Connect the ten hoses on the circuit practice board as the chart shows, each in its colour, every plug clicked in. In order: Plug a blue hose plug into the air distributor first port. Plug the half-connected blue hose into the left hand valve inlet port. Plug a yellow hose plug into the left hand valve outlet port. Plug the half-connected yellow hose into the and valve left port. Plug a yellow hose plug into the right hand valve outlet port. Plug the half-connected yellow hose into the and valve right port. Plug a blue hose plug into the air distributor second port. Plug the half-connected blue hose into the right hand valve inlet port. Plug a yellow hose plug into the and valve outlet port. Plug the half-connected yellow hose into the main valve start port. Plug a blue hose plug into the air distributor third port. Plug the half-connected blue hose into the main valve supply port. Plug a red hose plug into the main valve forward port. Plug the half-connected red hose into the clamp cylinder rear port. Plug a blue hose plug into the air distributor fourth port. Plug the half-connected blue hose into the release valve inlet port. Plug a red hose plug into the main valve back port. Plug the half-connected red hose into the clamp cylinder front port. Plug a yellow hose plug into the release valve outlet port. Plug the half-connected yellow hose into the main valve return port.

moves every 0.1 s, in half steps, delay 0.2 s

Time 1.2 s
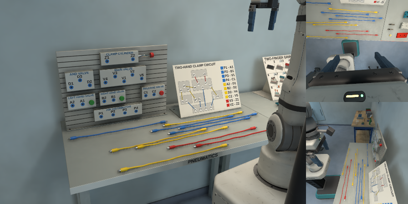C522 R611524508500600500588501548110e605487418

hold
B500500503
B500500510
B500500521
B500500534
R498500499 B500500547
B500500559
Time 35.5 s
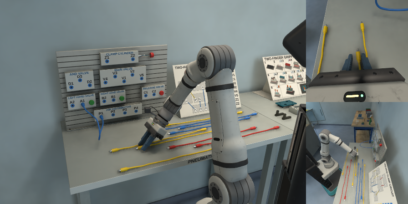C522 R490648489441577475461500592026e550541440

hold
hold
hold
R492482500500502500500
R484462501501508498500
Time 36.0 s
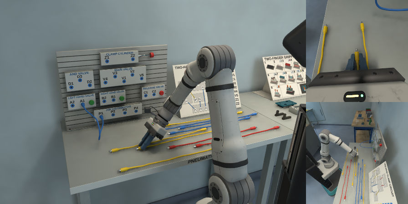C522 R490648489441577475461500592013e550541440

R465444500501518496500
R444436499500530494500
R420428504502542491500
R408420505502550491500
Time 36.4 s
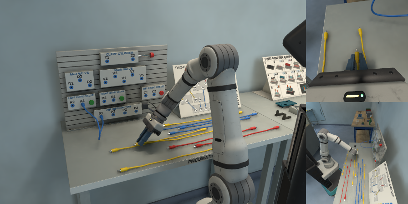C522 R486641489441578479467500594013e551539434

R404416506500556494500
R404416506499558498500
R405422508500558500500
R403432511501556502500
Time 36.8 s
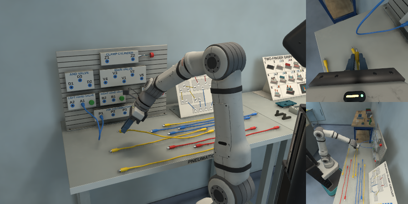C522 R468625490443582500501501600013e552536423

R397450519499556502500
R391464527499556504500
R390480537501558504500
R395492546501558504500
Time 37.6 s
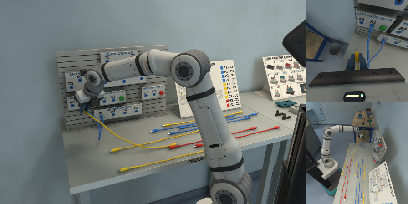C522 R424609502459581543574501567013e527544430

R467518545505530503500
R473516543505524503500
R481512535502516501500
R486508525502508499500
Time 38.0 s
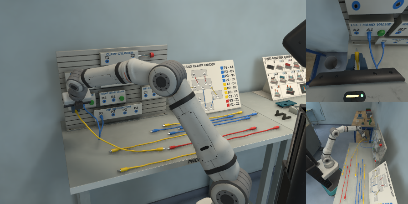C522 R414613512472578556590500544013e512553435

R494504516
hold
hold
hold
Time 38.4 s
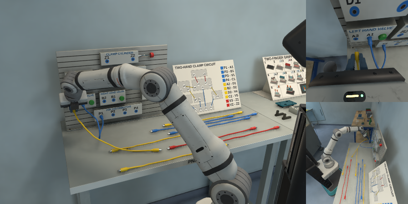C522 R411615517476577560593500537013e506558439

R497498511
R492496523
R491498527
R492498523
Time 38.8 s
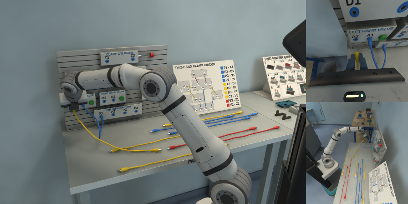C522 R411615518476577560593500537013e506559439

R493498519
R493500519
R494498516
R496498514
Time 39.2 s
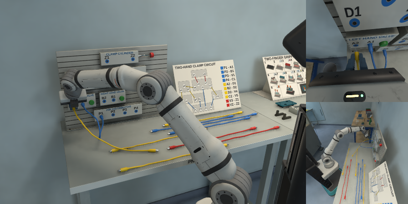C522 R409615523476577560593500537013e503562442

R497498511
R496498509
hold
R500500506
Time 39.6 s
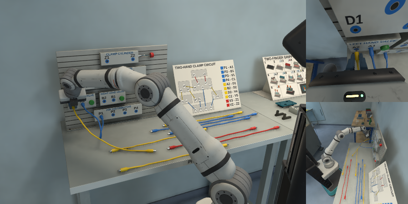C522 R408614526476577560593500537013e502564444

hold
hold
R500500506
R497500511
R496500514
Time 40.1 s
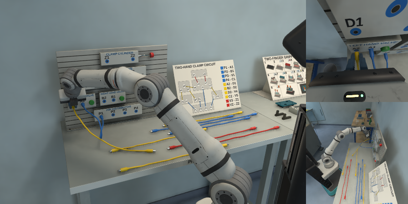C522 R407614527476577559593500537013e501565445

R494500516
R493502519
R495502518
hold
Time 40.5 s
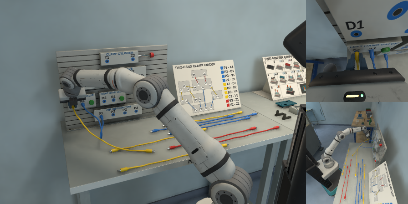C522 R407614528477577559593500537013e500567446

hold
hold
R496502509
R499502504505500503515
hold
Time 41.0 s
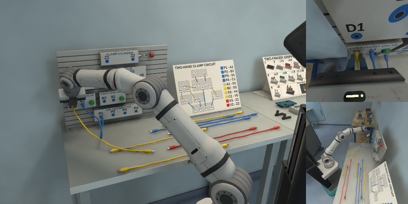C522 R407614529477578559593500537013e500568446

hold
R500502500500500500500
R503496495500502500500
R509484487500504500500
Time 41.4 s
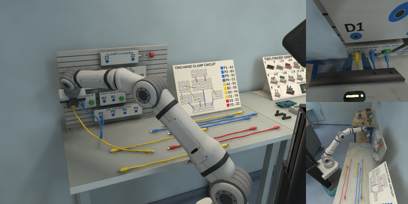C522 R406615529476576560593500537028e500567446

R519470478500508500500
R544462465496522499500
R567466458493538498500
R586474453491552498500
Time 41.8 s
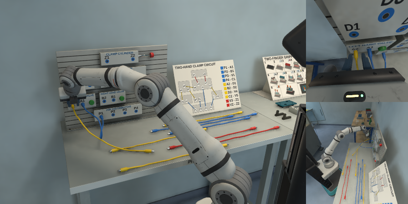C522 R409611526479577561595500532028e502565444

R597484447491564498500
R604494448490570501500
R605500452490570501500
R605502452490570501500
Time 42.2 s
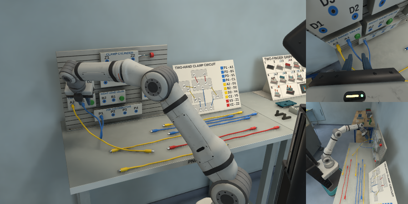C522 R428606516503580559600501493028e507557438

R601502446492570500500
R599506445492572502500
R599510445493572504500
R599510447493570504500
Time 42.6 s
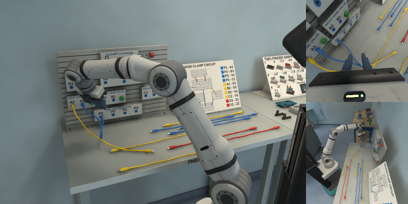C522 R449607505529584546584501446028e513552434

R599510447493570504500
R592510451495566505500
R584508458497560505500
R575506462497554505500
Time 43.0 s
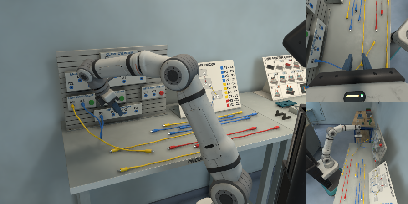C522 R470609494543587524547501412028e522547432

R566506469497546503500
R553506475499538502500
R542504480499530502500
R531504485499522502500
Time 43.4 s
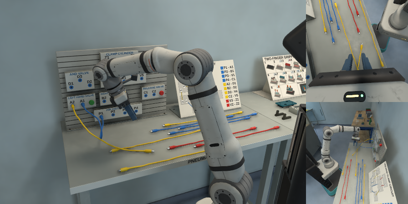C522 R485610487546589506513501401028e532542430

R521502492498514501500
R509500495500506500500
R504500499500502500500
hold
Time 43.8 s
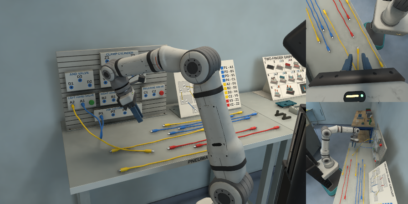C522 R491611484545589499498500400028e536541429

hold
R502522501500502494500
R508548500501502489500
R510576499499502484500
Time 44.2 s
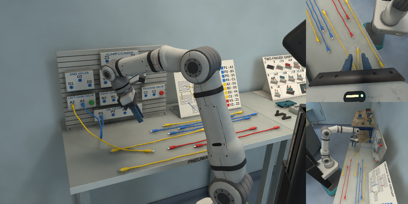C522 R491611484545589499498500400028e537540429

R514588498499502482500
R514590498498502480500
R514584498499504482500
R513572496500504485500
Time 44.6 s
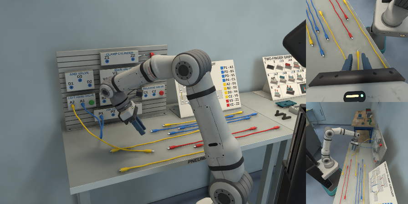C522 R493628484556583498496500400028e531543433

R512562497499502490500
R512550497
R510540499
R510528499
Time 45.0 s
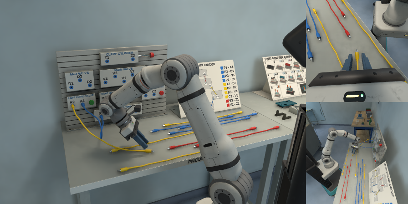C522 R496643483564577496494500400028e523548438

R506518498
R502510499
hold
hold
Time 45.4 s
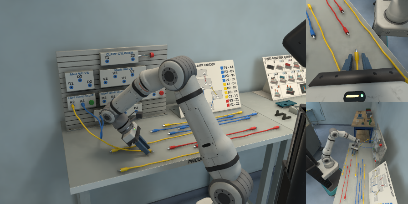C522 R498648483564577496494500400028e521550439

R500498500500500500472
hold
hold
hold
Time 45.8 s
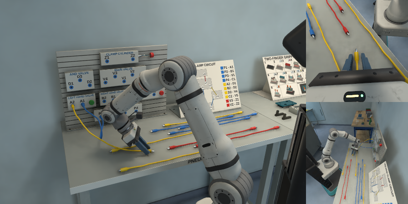C522 R498648483564577496494500400021e521550440

hold
hold
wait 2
R496482501500496500500
R490462501502488501500
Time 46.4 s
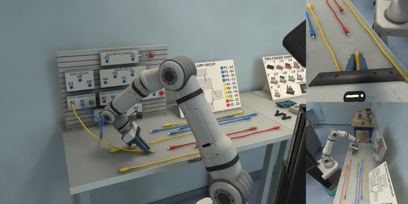C522 R498648483564577496494500400013e521550440

R476446505504476505500
R465438508504466505500
R452436516502456508500
R443438518502450508500
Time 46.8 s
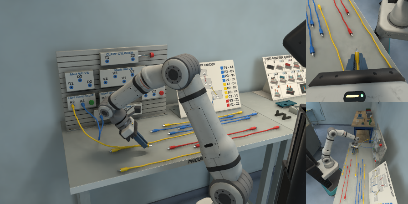C522 R494640484562578505506502400013e523547436

R436442522502446508500
R430446526502444506500
R423448530503444503500
R418450532503444503500
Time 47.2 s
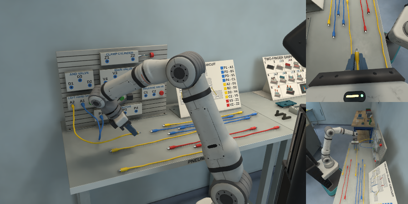C522 R482627488552581528542504409013e526544430

R414456533502444501500
R412458535504442501500
R410460536505442503500
R412458535505444503500
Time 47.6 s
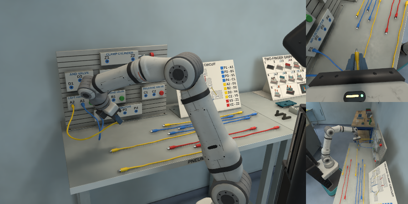C522 R464617494535581547575506434013e524545427

R416454534505444503500
R416452534504444505500
R418450534504444505500
R418454534504444505500
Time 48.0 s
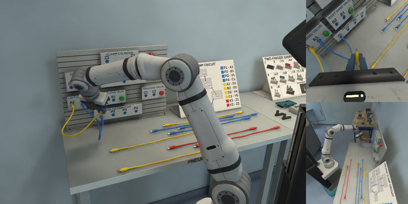C522 R445608502511580559595508470013e522546427

R419458531504448505500
R421458531504454507500
R429462528504460507500
R435470529504464505500
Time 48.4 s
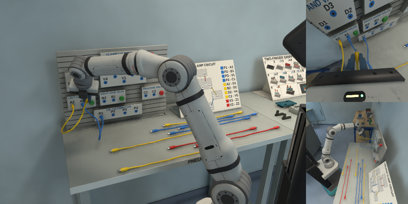C522 R428598508485578561599512509013e520547430

R448478529503472503500
R459486530501480504500
R472492525501488504500
R483498519501494502500
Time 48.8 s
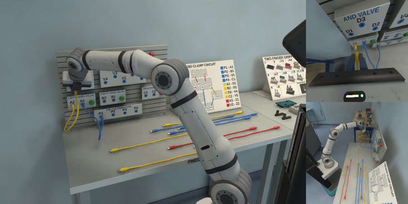C522 R415592514469576557594514532013e515551435

R493502510
R499502504
hold
hold
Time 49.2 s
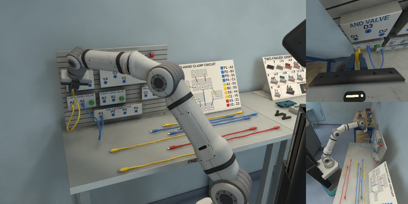C522 R412592518466576556592515536013e512554438

R497498511498500501500
R492494523
R492498529
R491500526
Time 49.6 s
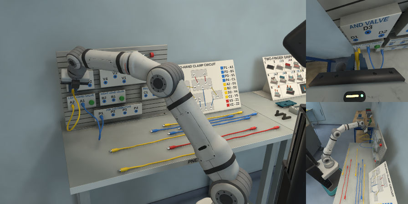C522 R412591519466576555592515536013e512555439

R493498521
R493498519
R494500516
R494500514
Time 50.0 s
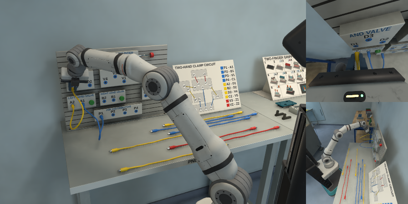C522 R410591525466576555592515536013e508559443

R495498512
R495498512
hold
R496500514
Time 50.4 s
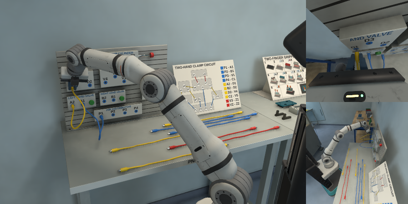C522 R409591526466577554592515536013e506562445

hold
hold
R497500505
R504500493502500499500
R505498488
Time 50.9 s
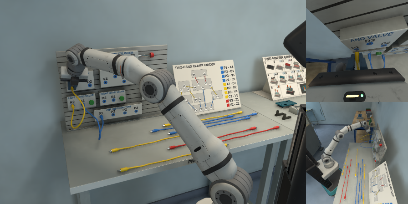C522 R408591527466577554592516536013e506562445

hold
R496500501
R495502504
R495502505
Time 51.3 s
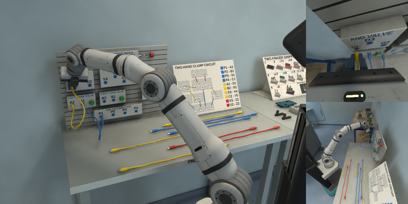C522 R409591526466576555592515536013e507561444

R498500507
R496502507
hold
R497502505
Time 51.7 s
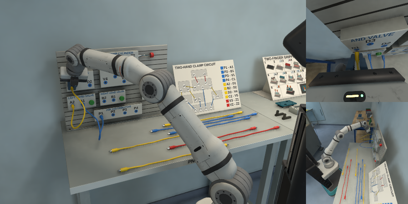C522 R408591527466576555592515536013e505562445

hold
hold
R498500507
R496500509
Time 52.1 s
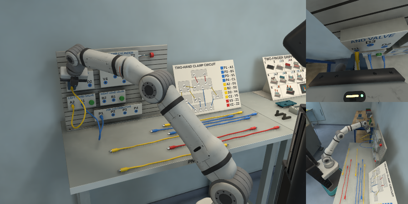C522 R408591527466576555592515536013e505562446

R496500514
R494500516
R493502519
R493502519
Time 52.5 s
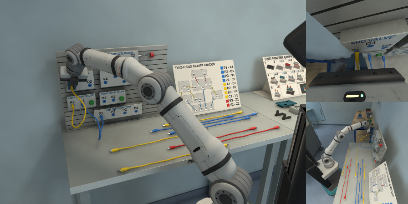C522 R408591528466577554592515536013e504564447

hold
R496500514
hold
hold
R499502511
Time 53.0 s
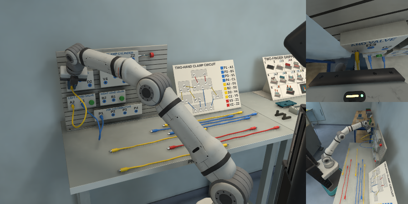C522 R408591529466577554592515536013e503565448

R500502506502500501515
hold
hold
hold
R503496497
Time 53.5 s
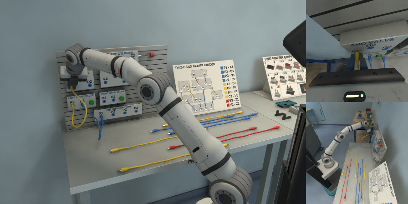C522 R408591529466577554592515536018e504565447

R513486488500496500500
R529476477499488498500
R558486469496472495500
R581508464493454491500
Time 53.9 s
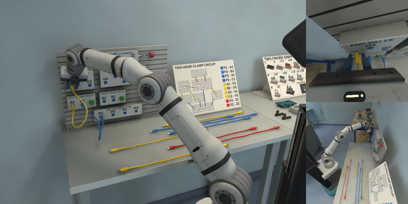C522 R409590528465577554591515538028e507561445

R594534459494440487500
R596554450496432485500
R589568441498428484500
R585572434498426486500
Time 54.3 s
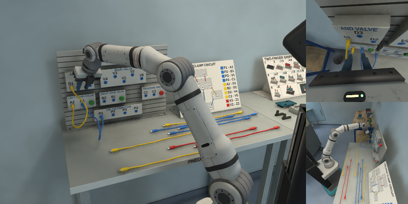C522 R424592521456580540577511563028e522549440

R583574425501426487500
R580576421503426489500
R575572427503428489500
R569568435504432491500
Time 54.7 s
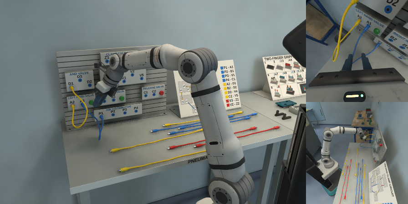C522 R442607508450585514535505593028e537542434

R561562445502440493500
R553556454503448495500
R542546465503458495500
R532538472501466496500
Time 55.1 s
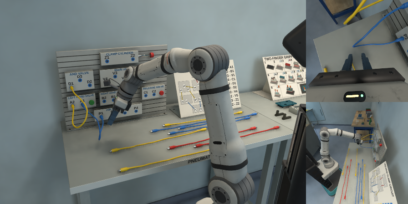C522 R457621493453588493488502599028e543540431

R524528481501476498500
R517518487502484499500
R509508493
hold
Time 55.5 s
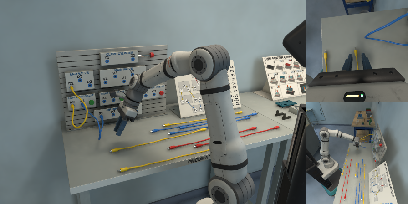C522 R464630487458589483463500593028e544540432

R500500500
hold
hold
hold
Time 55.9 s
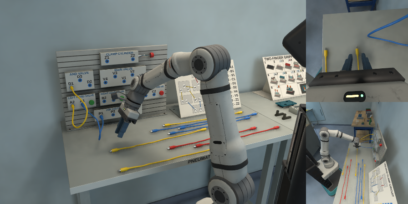C522 R466631487458589482460500592028e544539432

R496514499496498507500
R493530498492498517500
R491540496490500522500
R491538496490500524500
